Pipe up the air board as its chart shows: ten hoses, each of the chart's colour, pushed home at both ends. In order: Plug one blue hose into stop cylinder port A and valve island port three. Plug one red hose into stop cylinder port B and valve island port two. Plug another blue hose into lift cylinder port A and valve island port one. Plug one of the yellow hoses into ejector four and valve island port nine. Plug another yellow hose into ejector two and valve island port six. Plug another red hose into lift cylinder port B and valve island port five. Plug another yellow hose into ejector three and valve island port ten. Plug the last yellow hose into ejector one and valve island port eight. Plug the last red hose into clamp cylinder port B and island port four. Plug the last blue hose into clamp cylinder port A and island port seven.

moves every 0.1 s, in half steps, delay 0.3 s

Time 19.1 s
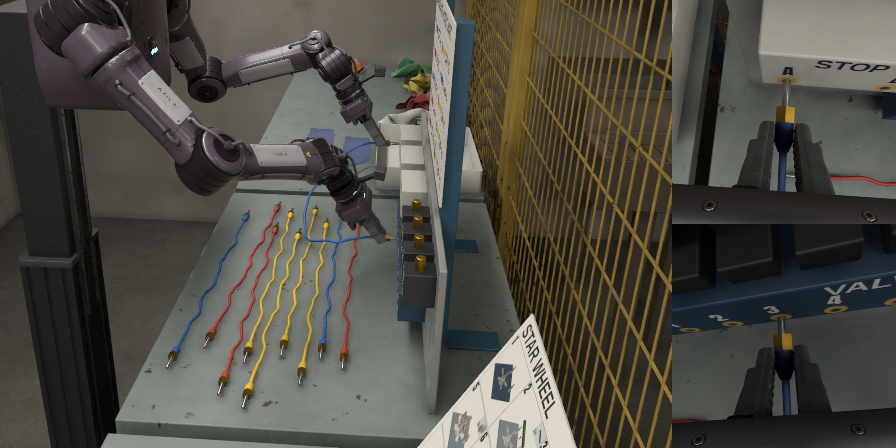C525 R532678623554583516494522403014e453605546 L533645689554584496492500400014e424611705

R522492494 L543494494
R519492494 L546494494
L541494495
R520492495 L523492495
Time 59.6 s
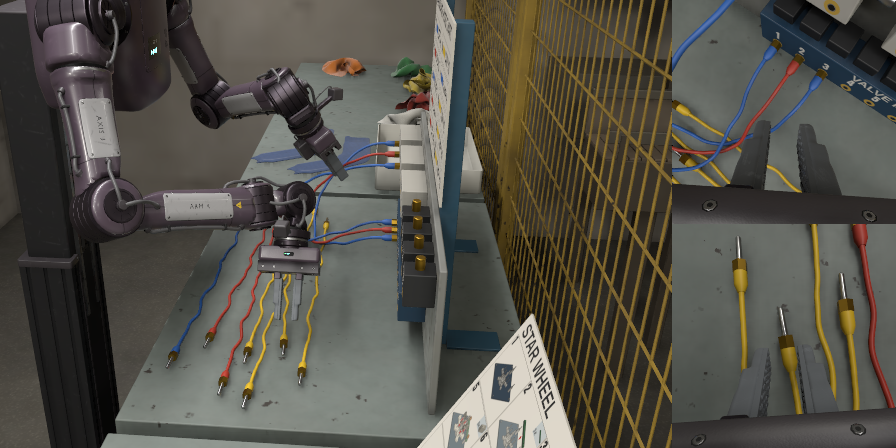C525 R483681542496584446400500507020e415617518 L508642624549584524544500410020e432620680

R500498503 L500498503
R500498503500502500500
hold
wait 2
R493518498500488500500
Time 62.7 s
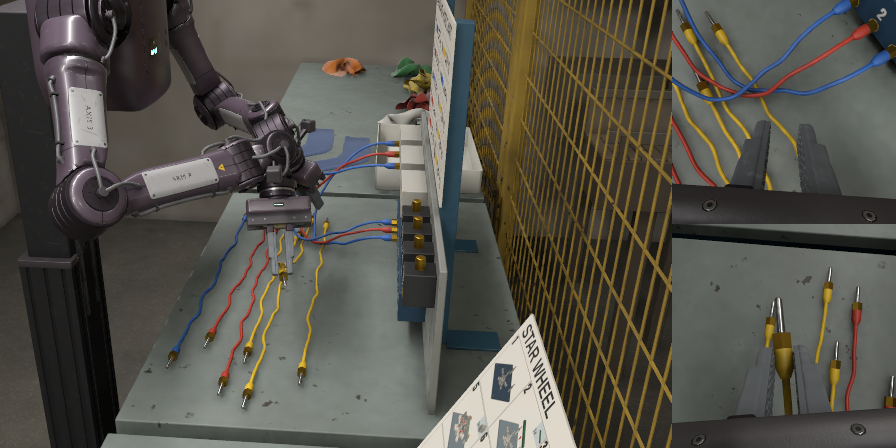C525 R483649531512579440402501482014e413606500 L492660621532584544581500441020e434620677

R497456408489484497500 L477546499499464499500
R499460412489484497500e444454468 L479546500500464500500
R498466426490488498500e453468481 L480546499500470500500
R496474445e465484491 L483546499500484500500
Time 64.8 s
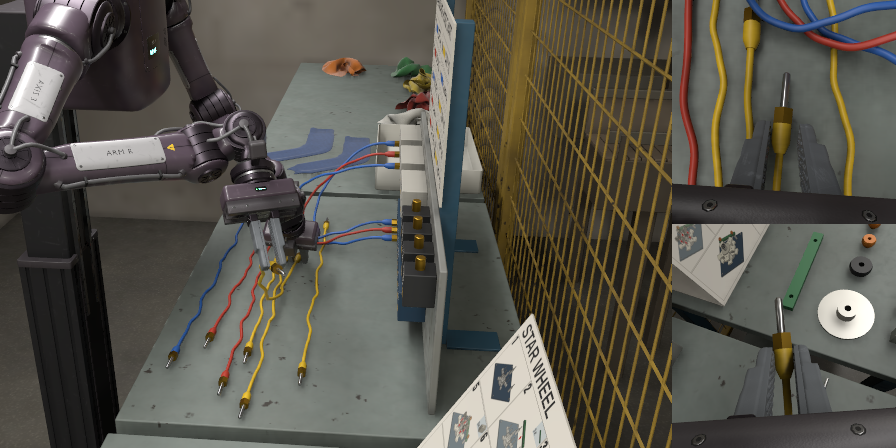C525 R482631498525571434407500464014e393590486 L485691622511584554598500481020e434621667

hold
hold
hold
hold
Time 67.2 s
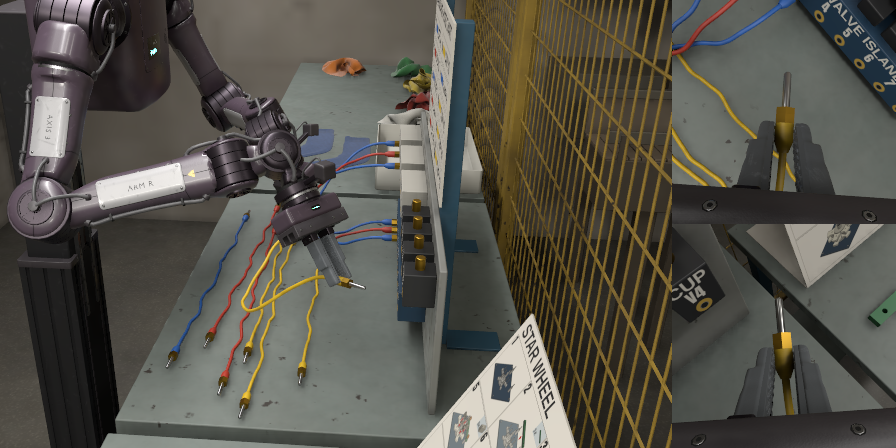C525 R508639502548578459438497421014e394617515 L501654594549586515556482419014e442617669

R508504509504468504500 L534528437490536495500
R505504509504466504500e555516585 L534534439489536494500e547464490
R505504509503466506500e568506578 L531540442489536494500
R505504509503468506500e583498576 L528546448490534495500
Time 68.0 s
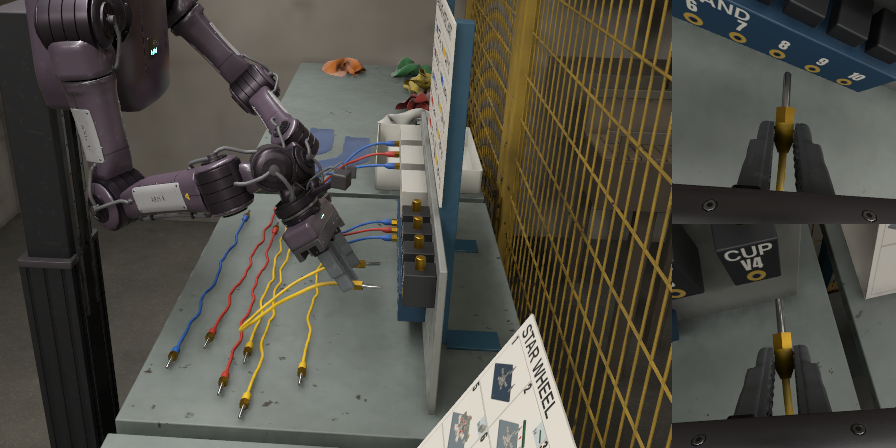C525 R512642505555583491485499401014e416625554 L516669566554581476505468405014e459605662

R511514501500500500500e485506462 L502524490
hold
hold
hold
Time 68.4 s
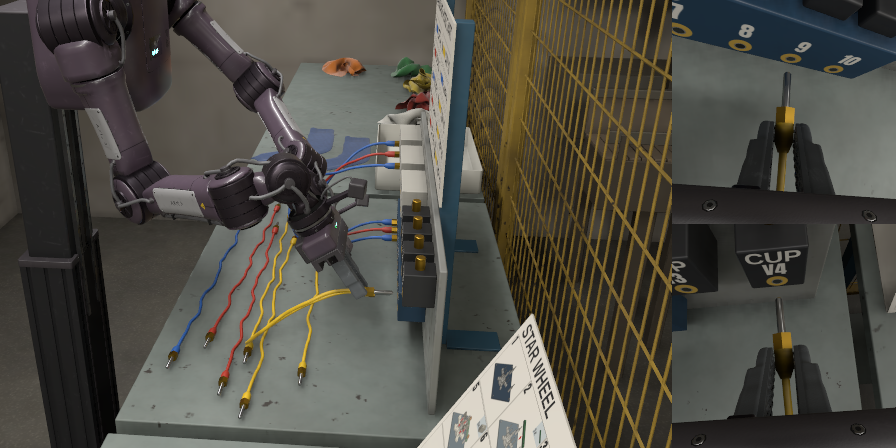C525 R516646506554584496494500400014e420624552 L520678561552579467494466406014e460604658

hold
hold
hold
R508496500 L507496499
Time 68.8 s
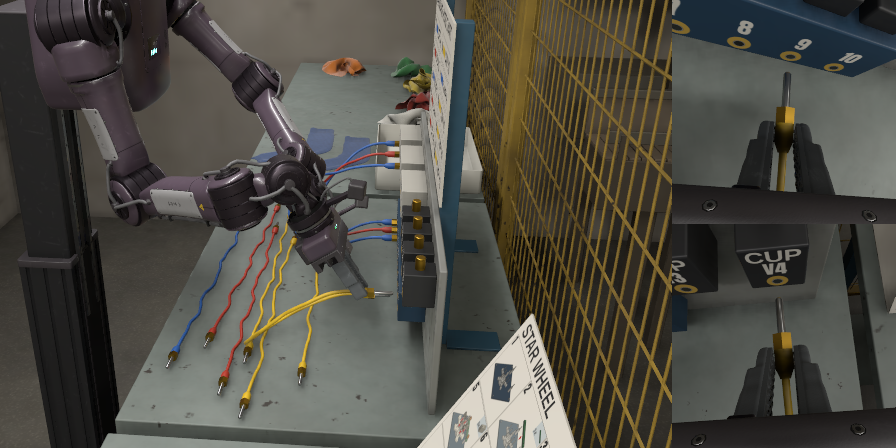C525 R516646506554584496494500400014e419624552 L520678561552579467494465406014e460604658

R517494501 L517496498
R520494501 L520496498
R518496499 L521496500
R511496501 L528492501
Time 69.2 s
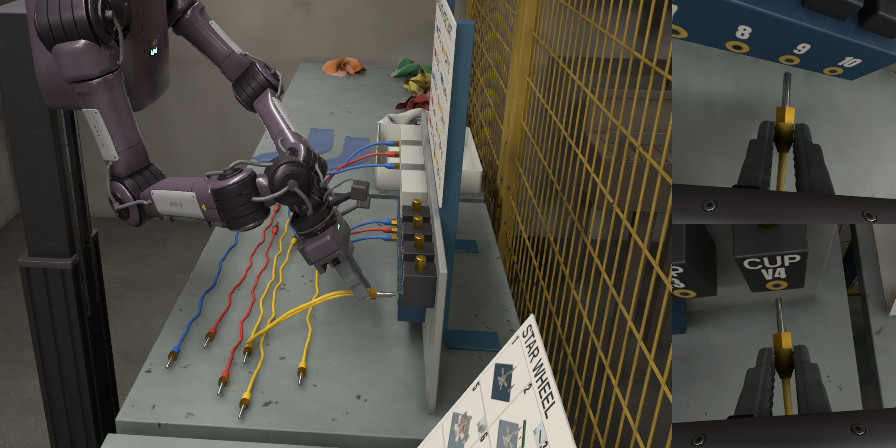C525 R518646506554584496493500400014e420624550 L521678560552579467494466406014e460603656

R508496500 L538490500500500500500
R508496500 L547490501
R510496499 L548492499
R521494500 L547490501
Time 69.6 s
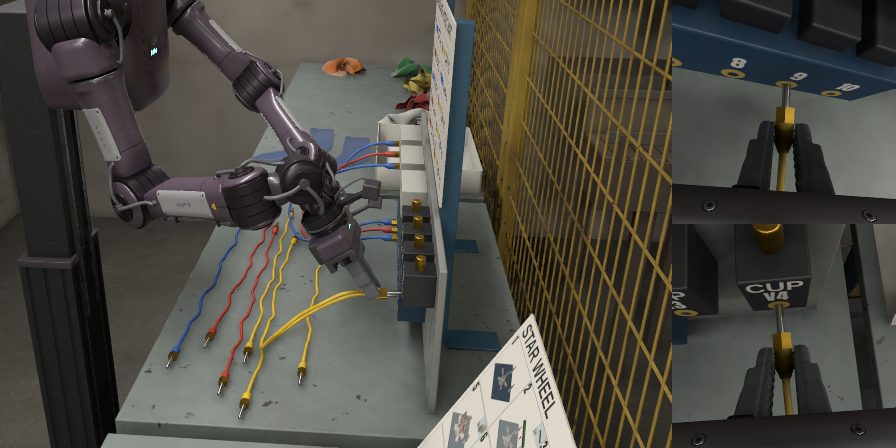C525 R522645506554584497494500400014e422623548 L527678560551580468494466406014e461602653

R531494499
R541494498 L520490501
R545494497 L517490501
R543494496
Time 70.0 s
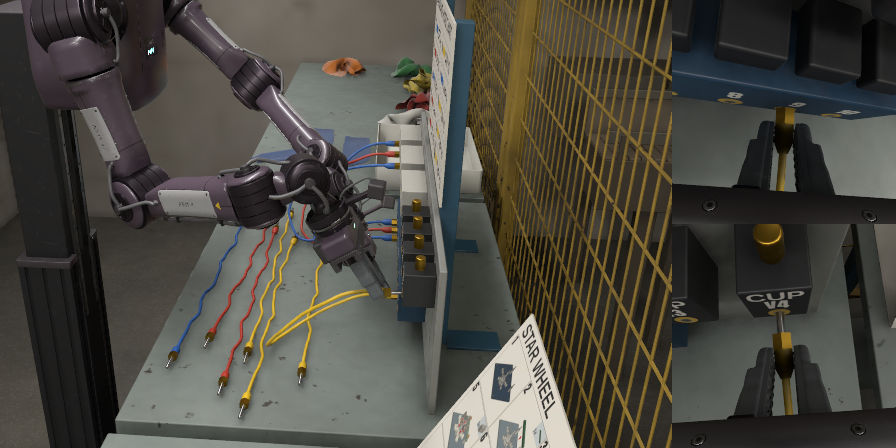C525 R524645506553585497494500400014e424623545 L530678560550581468493467406014e462600649

R521494497 L518490499
R514494498 L514490501
R509494498 L511490501
R507494499 L510490502
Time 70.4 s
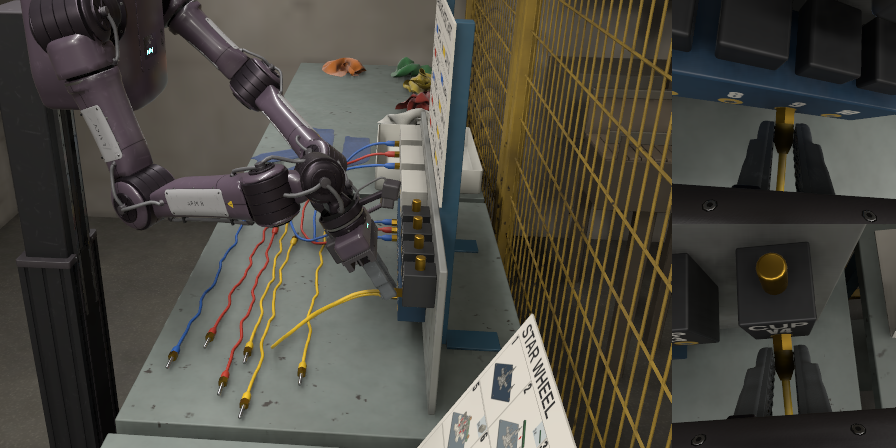C525 R527645506552586497494500400014e426622543 L530678560550580468494466406014e462600649

hold
hold
R510494499499500496510 L511490501497498494510
R510494499499500496506 L511490501497498494506
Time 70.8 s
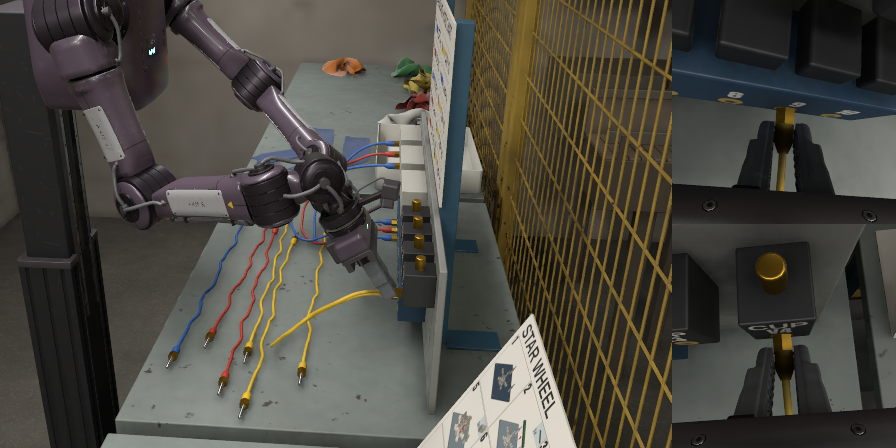C525 R527645506552585497494500400014e425622543 L530678560550580468494466406014e462600650

hold
hold
hold
hold
R487482504500502497500 L478488509501498499500e502498511
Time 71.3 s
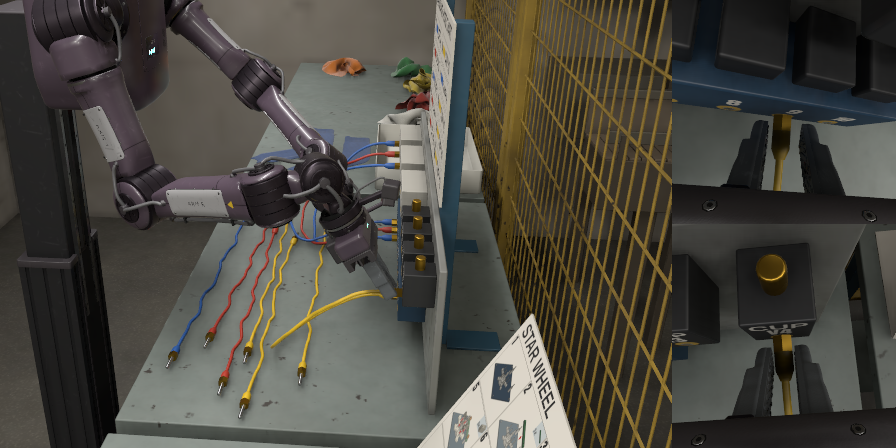C525 R529645505553584497494500400024e426622543 L532677560552579468494466406024e462600650

R474458504500504497500 L453476516503496500500e501504534
R469446504500514500500 L429464524506490500500e494514541
R470450503499526501500 L412458531511482503500e483522529
R472456501499534501500 L405454532517476504500
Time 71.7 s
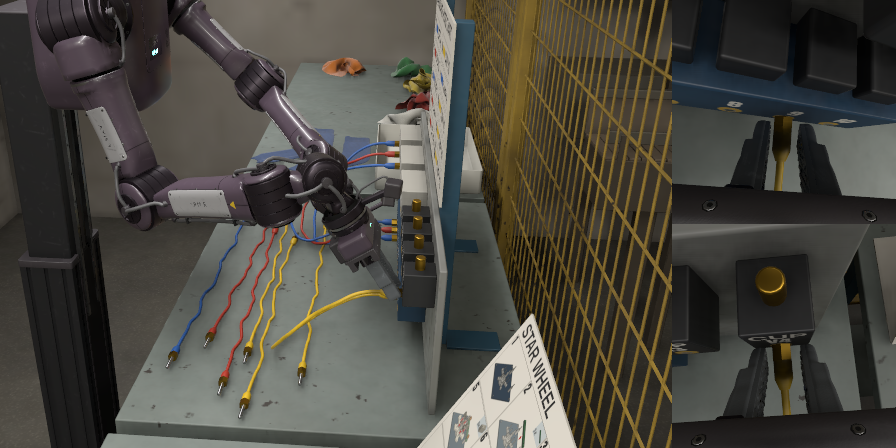C525 R528642505554584496493500400024e426622547 L529675560553579469495466406020e462601655

R470464500500538500500 L404454531518474502500
R467478505500538500500 L420452543520472504500
R462498515500538500500 L448446571518472505500
R461510522500538500500 L479446592517474504500
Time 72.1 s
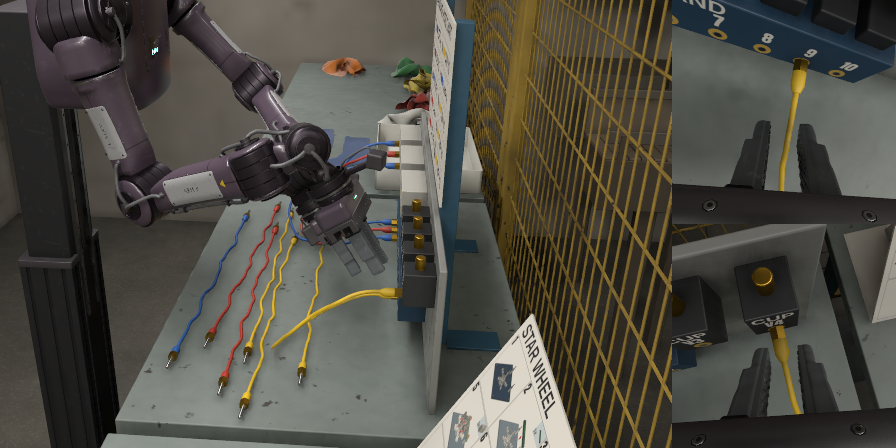C525 R521632505552584484472500404020e421623546 L510666567555582484509475404020e456607661

R463516525500536500500 L505454606520472504500
R466520525500536500500 L519458604520472504500
R466524522500538500500 L524462597518476502500
R465526521500538500500 L521468583514482504500e481512506
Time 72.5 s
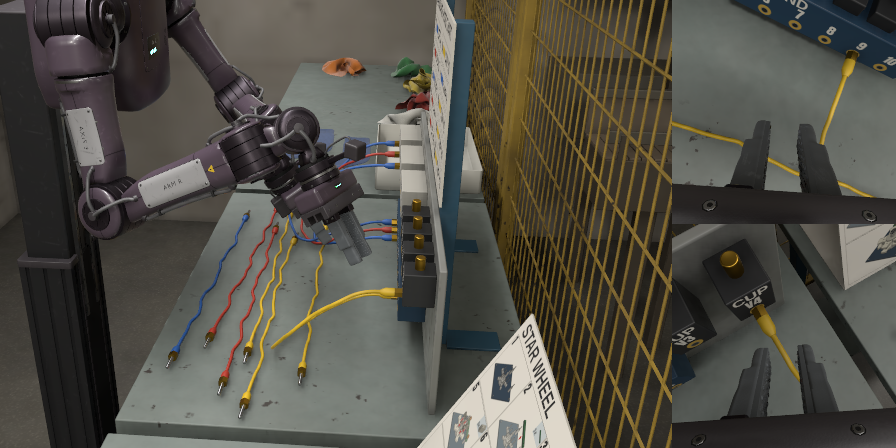C525 R513632508545584470445500417020e408623532 L501654583553584505529488405020e445615665

R464526522500536500500 L517476563507490502500e484510506
R465524524501536499500 L509484540503496500500
R466524522501538499500 L503492519
R468528521500538500500
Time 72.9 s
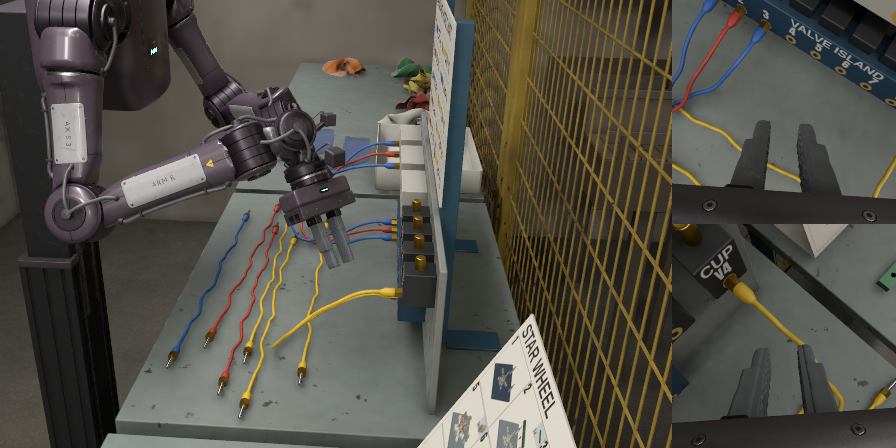C525 R506638513535584458423499436020e403619518 L506647602549584523543499410020e440618668

R469530520500536500500
R471534518501536501500e517500504
R474536519501538501500e519504509
R479538516500538500500e522504510
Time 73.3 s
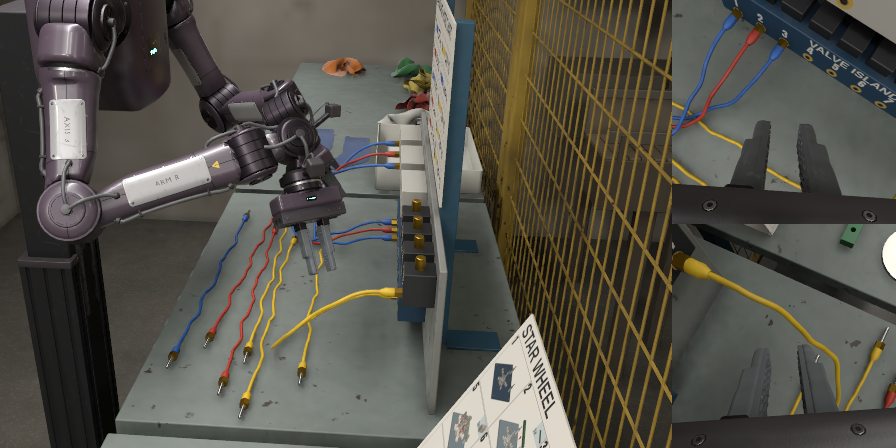C525 R499644518522584450408500461020e405616513 L507645606549584524544500410020e440618668

R484540509500536500500
R488548505500534500500
R493558504500528500500
R494570503500518500500
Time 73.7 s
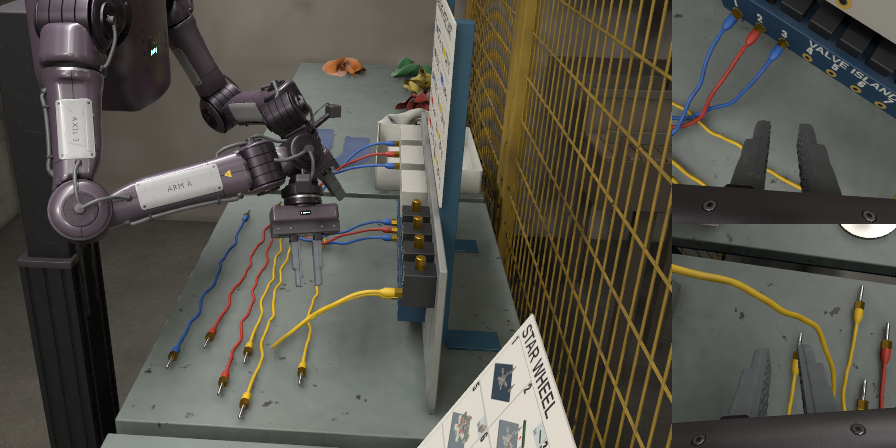C525 R494653521506584446401500489020e409617515 L507645606549584524544500410020e440618668

R497584503500508500500
R499582501
R497566503
R497540503
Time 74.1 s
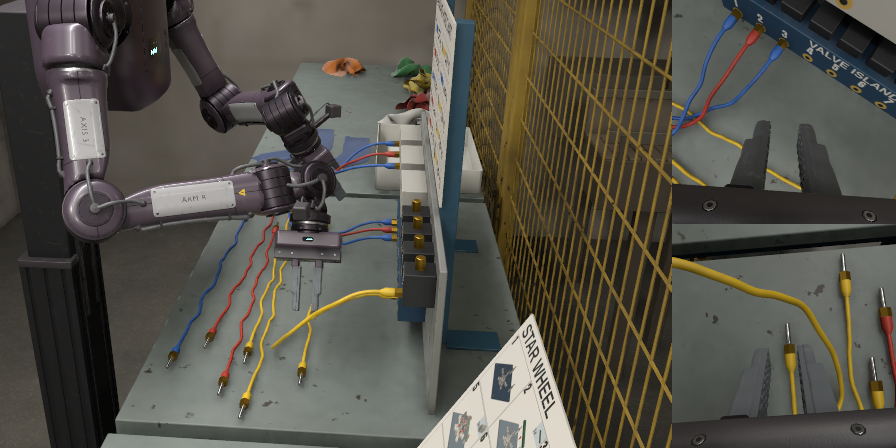C525 R493668521495584446400499507020e412617516 L507645606549584524544500410020e440618668

R497514503
hold
R499498501
R499498501
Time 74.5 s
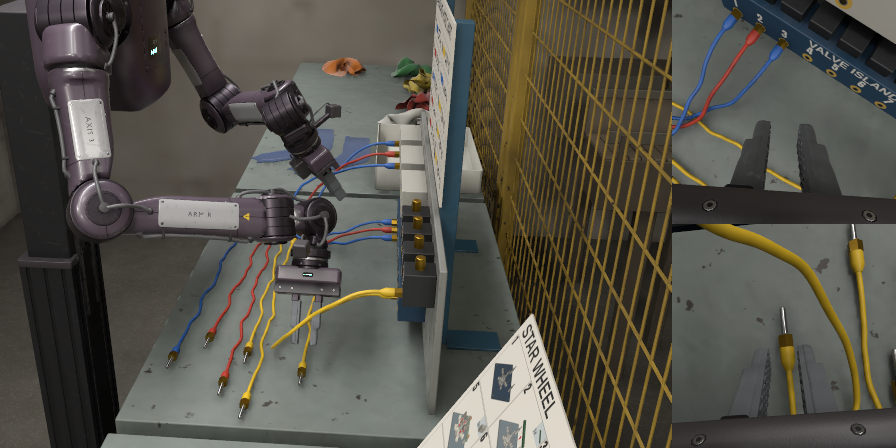C525 R493681521495584446400499508020e413617517 L507645606549584524544500410020e440618668

R497516500
R493548493500496500500
R493556490
R496536493
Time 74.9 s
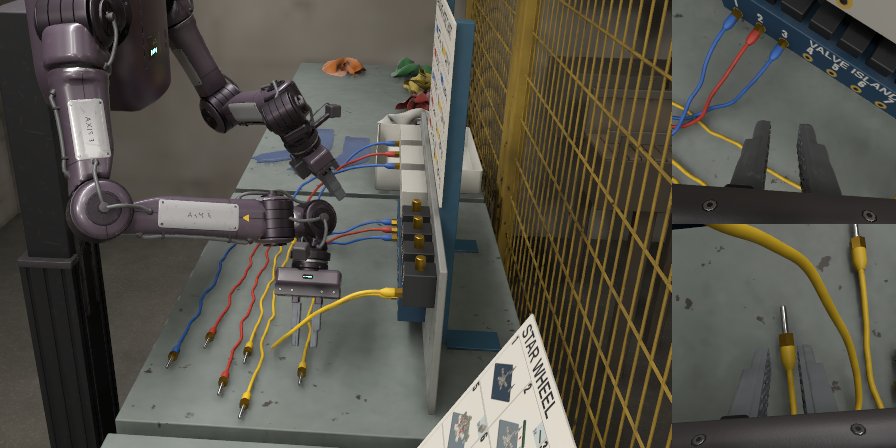C525 R493682521495584446400499507020e413617517 L507645606549584524544500410020e440618668

R499516499 L497498503
hold
R499504501
hold
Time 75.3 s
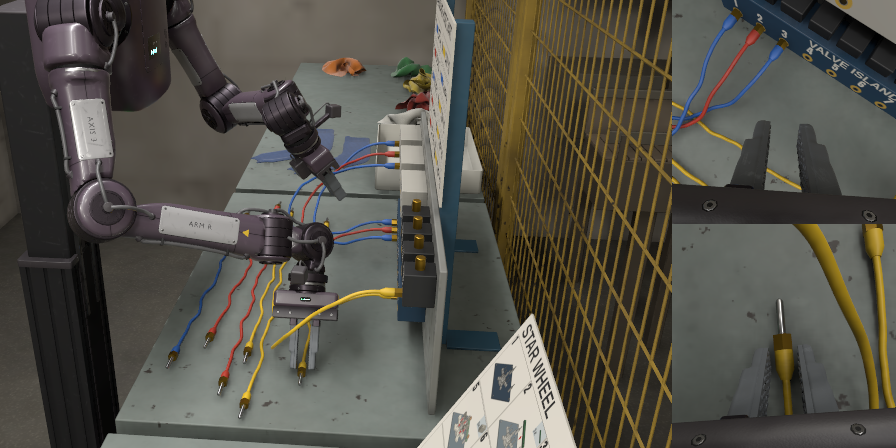C525 R492691519496584446400500506020e414617517 L507645606549584524544500410020e440618668

R499504501500498500480
hold
hold
hold
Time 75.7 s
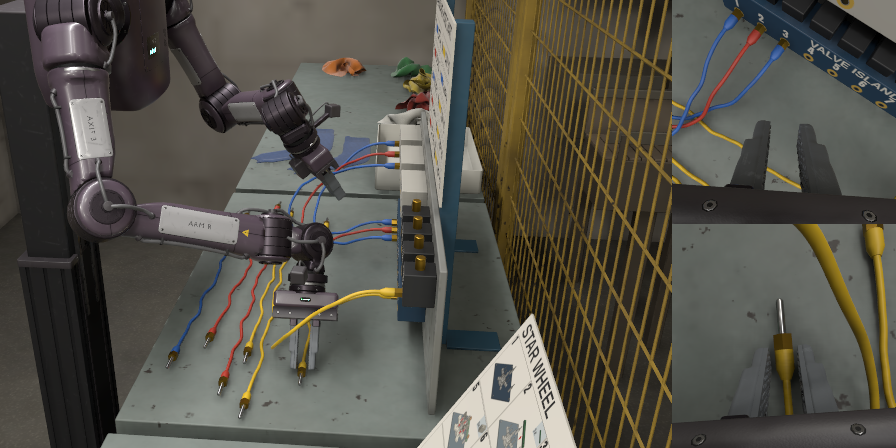C525 R492691519497584445400500506020e414617517 L506645606549584524544500410020e440618668

hold
hold
R496496514 L489510502
R498482540 L470528503
R501452545499496499500 L462546505500498500500
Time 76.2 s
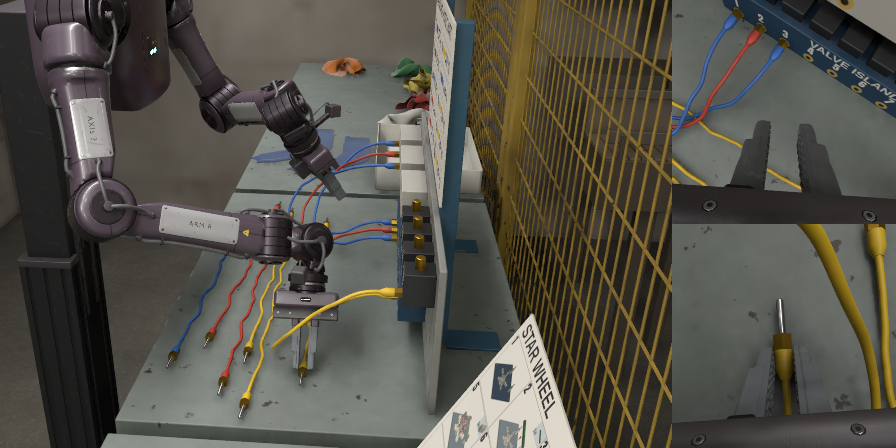C525 R492691519497584445400500505014e414617517 L507645606549584524544500410020e440618668

R501414528493488498500 L466564507500492500500
R501394507489478499500 L477562507500484500500
R503390497486472499500e496480463 L486542505500474500500
R502390487485470498500 L490526504500466500500
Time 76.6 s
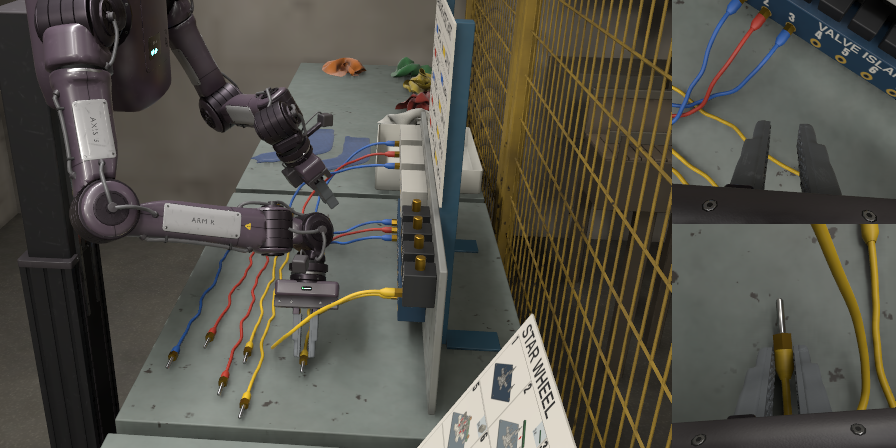C525 R493684526499583445400501502014e414616515 L501653606548584525546500411020e439618673

R503392476483468499500 L490522504500464500500
R500396465483470499500 L488522505499464499500
R498400453486474496500 L488524505499464499500
R494408443490482498500 L490524507500464500500
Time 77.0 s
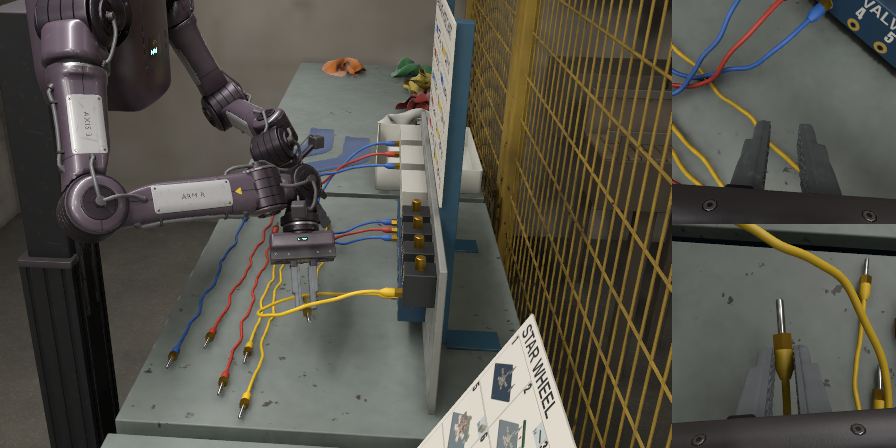C525 R494659524514577438402501480014e411611505 L498663607542584535564500423020e440618669

R492416434 L488522505500464500500
R492424426 L490522507500464500500
R490430420e458510511 L491524505500464500500
R490448417e461510514 L490524504499464499500
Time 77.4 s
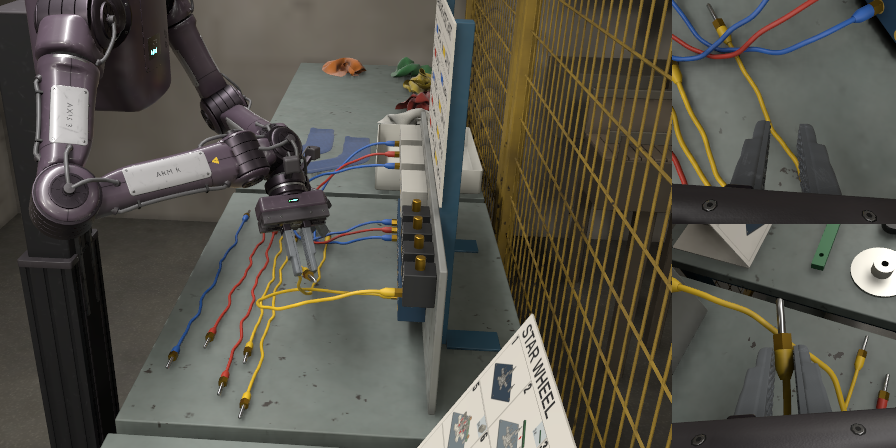C525 R493638513526571435407500463014e403605498 L496668608531584545583500444020e440618663

R490474417e464506511 L490522504499464499500
R490502436 L490528504500472500500
R493528466 L490536504500486500500
R498532489 L493530504499494499500
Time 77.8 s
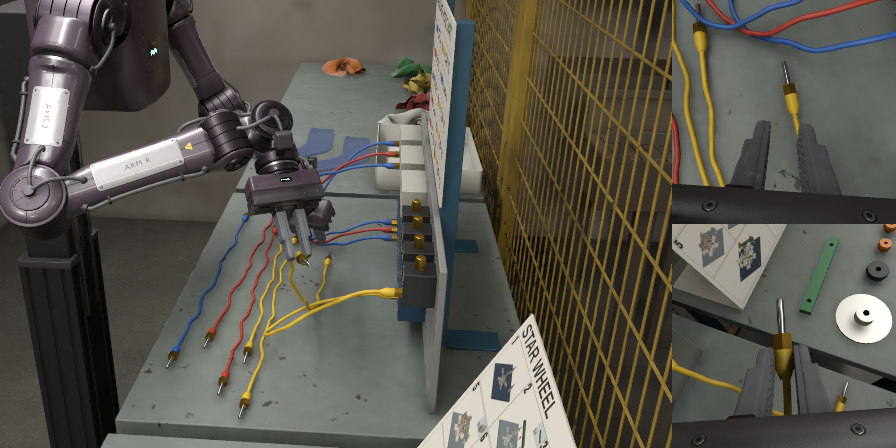C525 R492626494525571435407500464014e394607501 L494674608517584552595500470020e440618657

L494514503
hold
hold
hold
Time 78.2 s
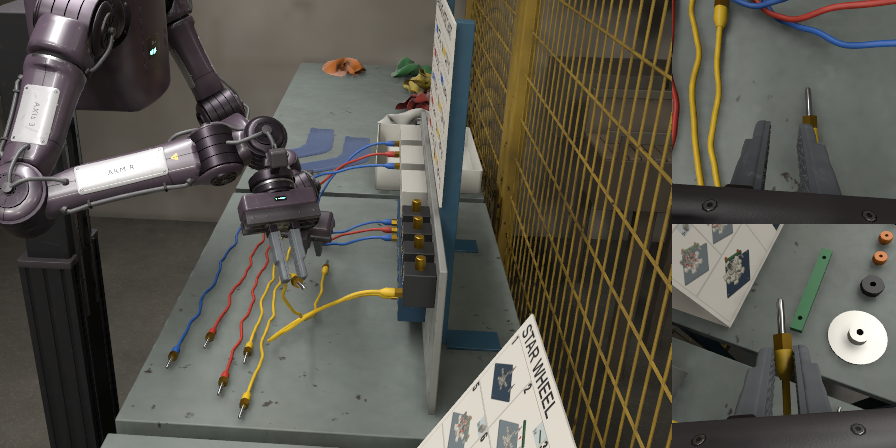C525 R491631486525571434407500464014e391605499 L493681609511584554598499480020e439618655

hold
L513508499499500501503
L527518497
L531520496500498500500
